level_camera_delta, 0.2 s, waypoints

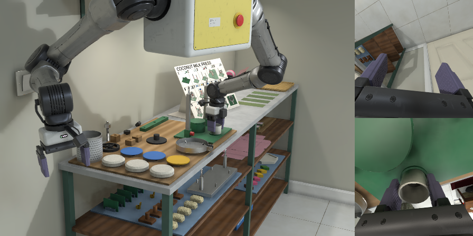R 183 616 1983, -1 100 0, 67 0 74, 50. L -276 439 1076, 7 100 6, -86 9 -50, 94. Base. Camera 668, 0 28 96, 100 -2 0

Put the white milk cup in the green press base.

R500500500500500500514 L500500500 B500500500
